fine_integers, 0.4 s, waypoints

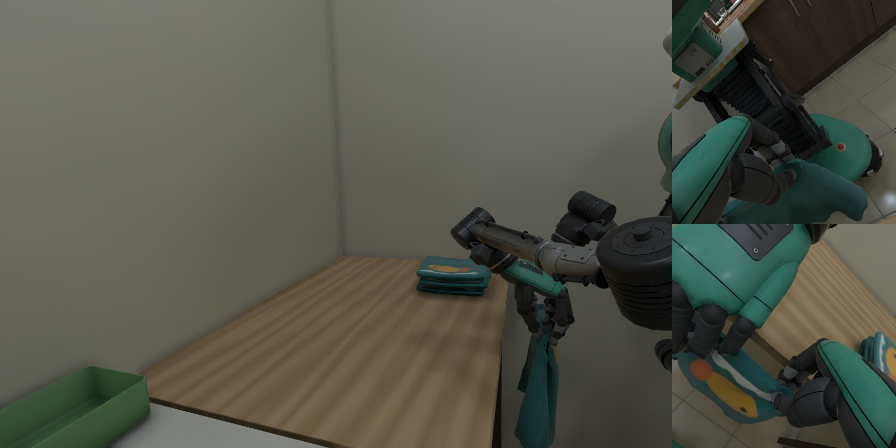R 367 -27 839, -9 0 -100, 99 11 -9, 1, tips 17 42 123, 21 58 126, 4 57 125, -12 52 122, -27 53 109. L 367 103 840, -8 0 -100, 100 -1 -8, 2, tips 16 -40 123, 22 -58 126, 3 -57 125, -13 -52 122, -27 -52 109. Base. Camera 413 871 1160, 40 -90 -15, -92 -40 -6
36748,-2715,83874,-20557,-22882,979,130,1724,4157,12306,2070,5827,12596,385,5747,12523,-1231,5153,12178,-2748,5271,10947,36743,10254,83960,-21856,-21739,942,204,1625,-4044,12281,2227,-5803,12590,350,-5693,12527,-1317,-5238,12218,-2717,-5221,10937,0,0,0

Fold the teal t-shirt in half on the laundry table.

36666,-2727,83698,-20564,-22878,1012,0,1735,5899,11569,2001,4390,12059,428,5104,12235,-1227,5112,12165,-2740,5268,10948,36662,10224,83762,-21839,-21718,980,0,1797,-5810,11575,2053,-4334,11995,443,-5074,12219,-1263,-5140,12195,-2706,-5220,10937,-17,-3,0
